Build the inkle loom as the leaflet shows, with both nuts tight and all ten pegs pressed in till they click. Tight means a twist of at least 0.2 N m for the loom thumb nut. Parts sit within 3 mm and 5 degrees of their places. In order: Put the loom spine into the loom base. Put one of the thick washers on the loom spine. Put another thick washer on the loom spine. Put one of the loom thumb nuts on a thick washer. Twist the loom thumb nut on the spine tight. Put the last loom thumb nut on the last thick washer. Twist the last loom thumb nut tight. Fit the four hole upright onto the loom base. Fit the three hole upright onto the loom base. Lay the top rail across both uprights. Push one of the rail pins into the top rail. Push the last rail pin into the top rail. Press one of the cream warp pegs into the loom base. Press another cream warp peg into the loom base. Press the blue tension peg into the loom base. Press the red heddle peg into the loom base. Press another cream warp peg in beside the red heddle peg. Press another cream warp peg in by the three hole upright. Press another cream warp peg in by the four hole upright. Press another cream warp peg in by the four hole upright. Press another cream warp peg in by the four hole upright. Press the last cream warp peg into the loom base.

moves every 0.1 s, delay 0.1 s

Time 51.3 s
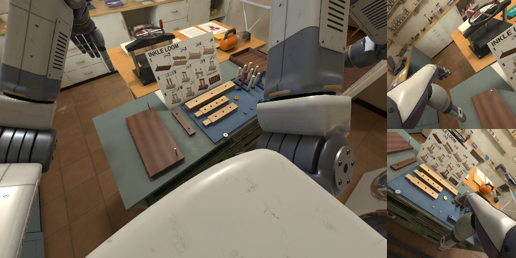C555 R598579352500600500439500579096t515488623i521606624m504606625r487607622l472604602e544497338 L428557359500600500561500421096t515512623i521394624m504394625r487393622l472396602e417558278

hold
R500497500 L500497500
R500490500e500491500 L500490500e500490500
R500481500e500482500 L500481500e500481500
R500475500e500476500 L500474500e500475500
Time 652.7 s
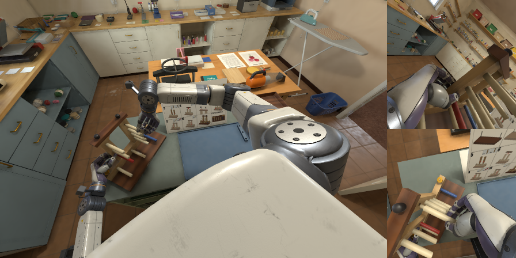C555 R439628338445566450525571566010t515535624i522560625m504560625r487555622l472557610e541587348 L401653316547511588588502453016t519467624i522436627m504436626r487437622l473441608e434631192

hold
hold
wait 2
R499502502
R497502503
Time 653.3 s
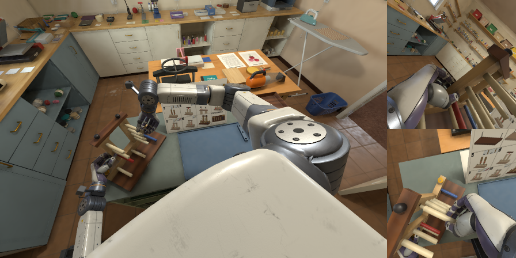C555 R438628338444566450525571566010t515535624i522560625m504560625r487555622l472557610e541587348 L401653316547511588588502453016t519467624i522436627m504436626r487437622l473441608e434631192

R496502503
R496501503
R496501503
hold
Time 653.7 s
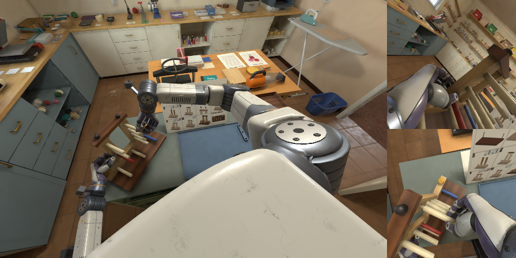C555 R437628339444566450525571566010t515535624i522560625m504560625r487555622l472557610e540587348 L401653316547511588588502453016t519467624i522436627m504436626r487437622l473441608e434631192

hold
hold
R497501502
R495502503500500501500
R493501504
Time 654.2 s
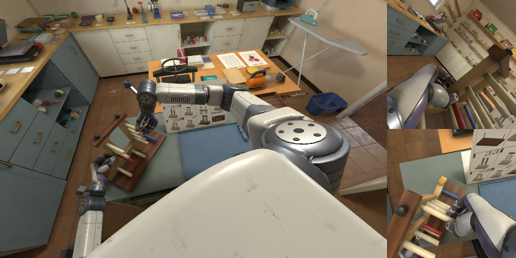C555 R436628339444566450525571566010t515535624i522560625m504560625r487555622l472557610e539587348 L401653316547511588588502453016t519467624i522436627m504436626r487437622l473441608e434631192

R493501504t501517494i499491497
hold
Rt502517494
hold
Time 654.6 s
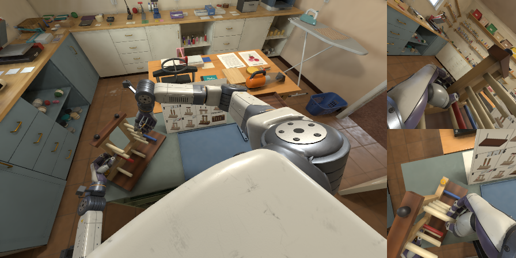C555 R435629340444566449525571566010t515535624i522560625m504560625r487555622l472557610e538587348 L400653316547511588588502453016t519467624i522436627m504436626r487437622l473441608e433631192

hold
R499501501500500500500r500499500
hold
hold
R498501502
R499501501
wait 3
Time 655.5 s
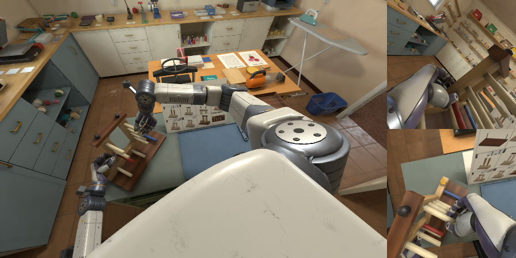C555 R435629339444566450525571566011t515534624i521561625m503560626r487555622l472557610e538587348 L400653316547511588588502452016t519467624i522436627m504436626r487437622l473441608e433631192

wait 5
Rt501510497i499495498m500495498
Rt500502500i500499500m500499500
Rt500498500i500502500m500502500r500502500l500502500
Rt500496500i500504500m500504500r500504500l500504500
Rt500494500i500506500m500506500r500507500l501507500
Rt500494500i500506500r500513500l501508500
Ri500503500l501507500
Rr500506500l500506500
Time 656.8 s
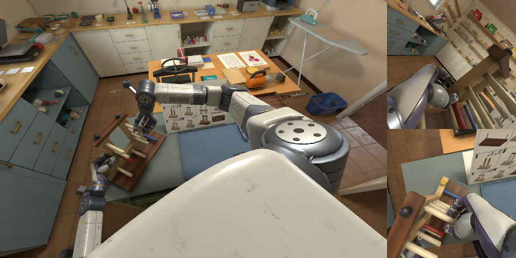C555 R435629340444566450525571566023t515528624i521567625m503566626r487565622l473565610e538587348 L401653316547511588588502453016t519467624i522436627m504436626r487437622l473441608e434631192

R501500501
R503500500
R507500499
R514500496
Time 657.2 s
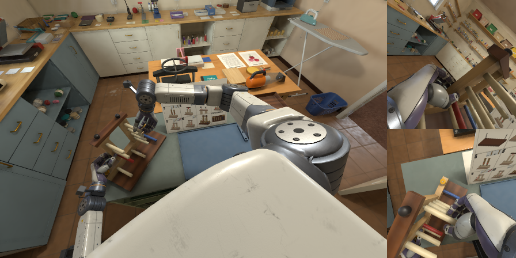C555 R436628339444566450525571566025t515527624i521567625m503567626r487568622l473569610e539587348 L401653316547511588588502453016t519467624i522436627m504436626r487437622l473441608e434631192

R518500493
R518500492
R514500491
R505497491
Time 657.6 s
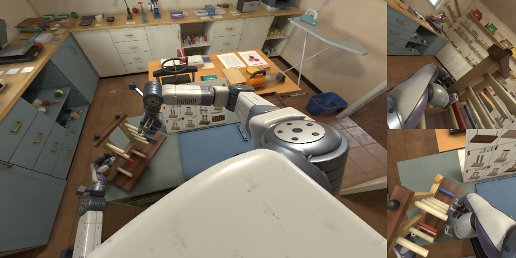C555 R443628336444566450525571566025t515527624i521567625m503567626r487568622l473569610e545587348 L400653316547511588588502452016t519467624i522436627m504436626r487437622l473441608e433631191

R498494491
R494493493
R495495495
hold
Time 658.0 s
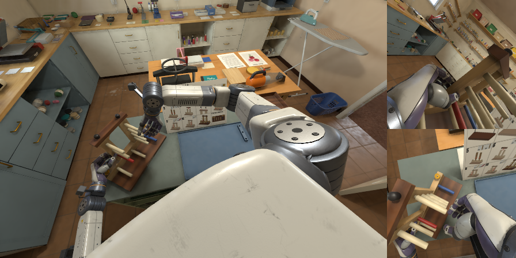C555 R443626332444566450525571566025t515527624i521567625m503567626r487568622l473569610e545587348 L401653316547511588588502452016t519467624i522436627m504436626r487437622l473441608e434631192

hold
hold
R497500503
R495500504
R493500504 L504509499
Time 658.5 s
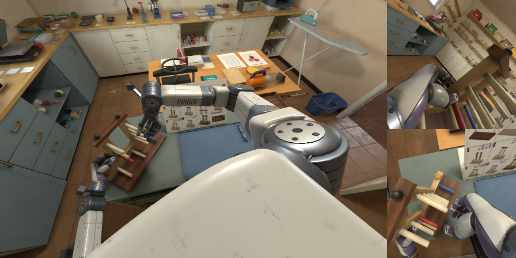C555 R442625332444566450525571566025t515527624i521567625m503567626r487568622l473569610e544587348 L401653316547511588588502453016t519467624i522436627m504436626r487437622l473441608e434631191

R493500505 L505509499
R492499506 L506509498
R490499506 L507509498
R488499506 L509509498
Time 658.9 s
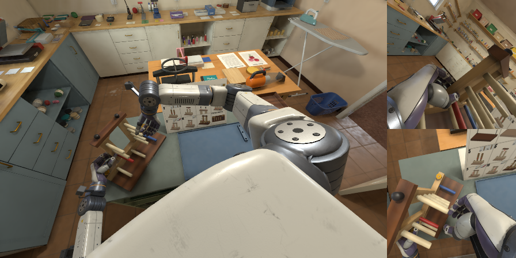C555 R440625333445566449525571565024t515527624i520565625m503567626r487568622l473569610e542587348 L400653316547511588588502453016t519467624i522436627m504436626r487437622l473441608e433631191

R488498506i501502501 L510509497
hold
Ri502504502
hold
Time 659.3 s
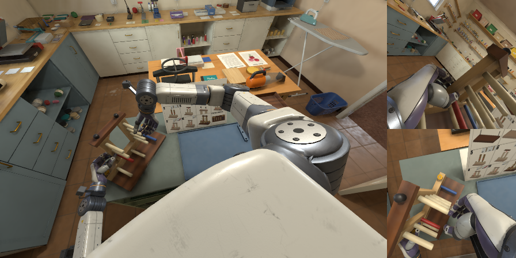C555 R438625334445566449526571565024t515527624i519564625m503567626r487568622l473569610e540587348 L401653316547511588588502453016t519466624i522434627m504435626r487436623l473441608e434631191

Ri503504502
Ri504504501
hold
R496499502i504505501 Lt500486495i499512497m500506498r500503499
R500499500i504505501 L509508497t500501500i500501500m500501500r500501500
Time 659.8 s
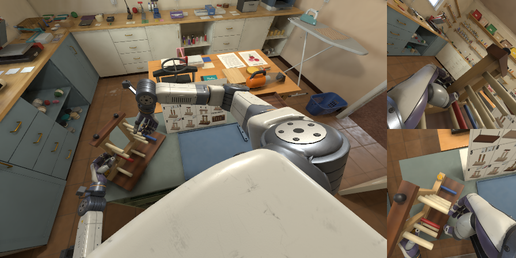C555 R438625334445566449526571565024t515527624i519565625m503567626r487568622l473569610e540587348 L401653316547511588588503453016t519466624i522434627m504434626r487435623l473441608e434631191

R506499498i505505501 L507506497t500502500i500498500m500498500r500498500l500498500
R513500495i505504501 L504504498t500505500i500497499m500497499r500497500l500495500
R520501491e522497501 L501501500t499511500i499491498m500492499r500492499l500491501
R527501487i500499500 L499499500t498516500i499487497m500487498r501486498l499484501
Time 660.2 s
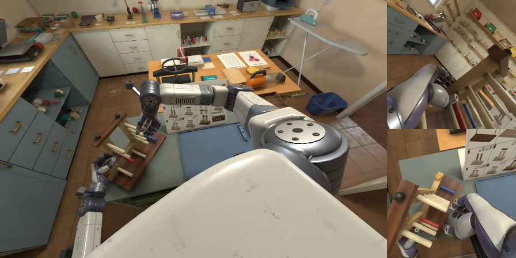C555 R442625332444566450525571566026t515527624i524570626m503567626r487568622l473569610e544587348 L402653315548511587587502451023t519469624i522431627m504431626r487432623l473438608e434631190

R534499485i497497499 L498497500t497512500i499492498m500492499r501491499l499486500
R539496483 L497496500i500498499m500498499r500497499l499490500
R544493481 L496497499i500502500m500502500
R548491477i499499500 L496498498
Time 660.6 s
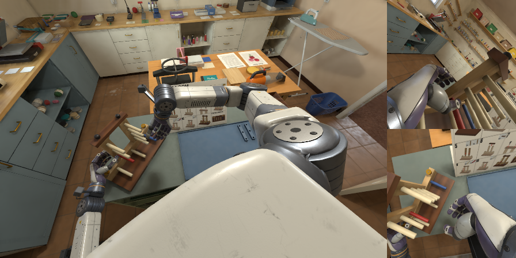C555 R456624326444566450525571566025t515527624i522568626m503567626r487568622l473569610e556586347 L401652315548509587588500452045t516482624i521422625m504422625r487422621l472422609e432631190

R545491478 L495499493t499500500
R536492483 L493498488i500501500
R522495490 L491498483
R509498496 L490497482
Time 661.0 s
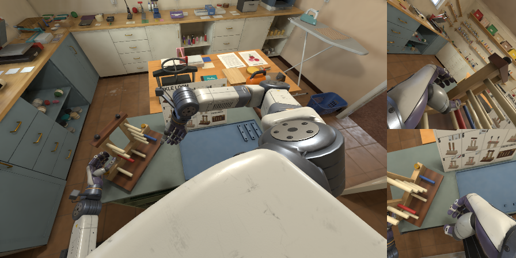C555 R473620319444566450525571566025t515527624i521567626m503567626r487568622l473569610e572582345 L398651312548509587588500452044t515483624i521423625m504423625r487423621l472421609e431630188

L488496480
L486494476
L484491472
L481487468
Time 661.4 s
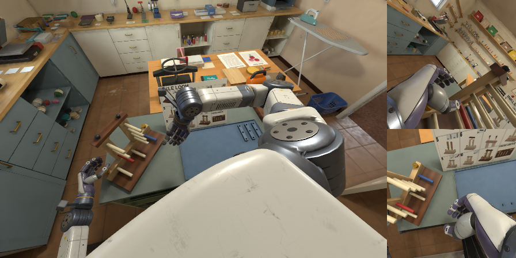C555 R474620318444566450525571566025t515527624i521567626m503567626r487568622l473569610e575581344 L394649303548508588588500452044t515483624i521423625m504423625r487423621l472421609e430628180

R500500499 L482487470
L485489476
L491494486
L496496494
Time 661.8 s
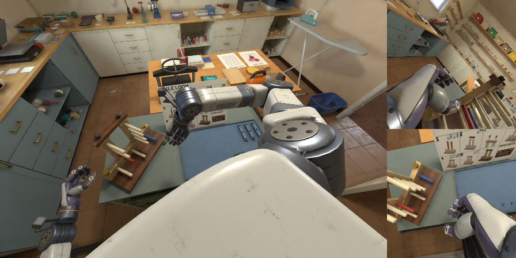C555 R474620318444566450525571566025t515527624i521567626m503567626r487568622l473569610e574581345 L387644292548509588588500452044t515483624i521423625m504423625r487423621l472421609e426623171

hold
hold
hold
hold
hold
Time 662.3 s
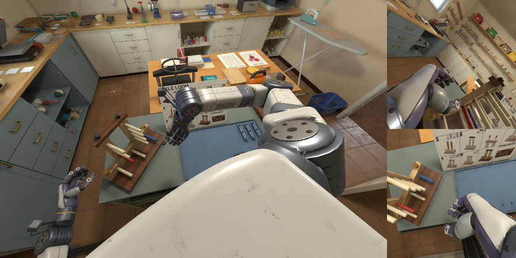C555 R474620318444566450525571566025t515527624i521567626m503567626r487568622l473569610e574581344 L387644291548508587588500452044t515483624i521423625m504423625r487423621l472421609e425622169

R500500500 L499501500
hold
hold
R500499499
hold
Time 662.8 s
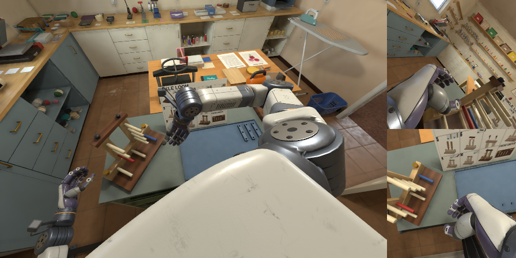C555 R474620318444566450525571566025t515527624i521567626m503567626r487568622l473569610e574581344 L386644291548508587588500452044t515483624i521423625m504423625r487423621l472421609e425622169

R500500500
hold
hold
hold
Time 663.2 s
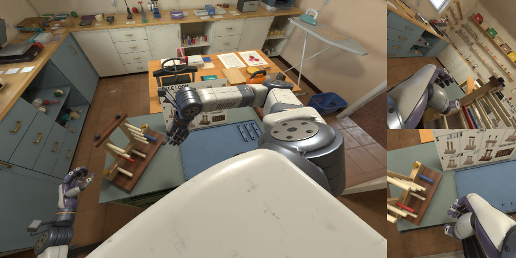C555 R474620318444566450525571566025t515527624i521567626m503567626r487568622l473569610e574581344 L386644291548508588588500452044t515483624i521423625m504423625r487423621l472421609e425622169

hold
hold
hold
hold
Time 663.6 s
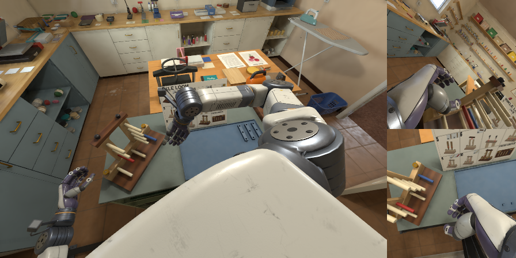C555 R474620318444566450525571566025t515527624i521567626m503567626r487568622l473569610e574581344 L386644291548508588588500452044t515483624i521423625m504423625r487423621l472421609e425622169

done
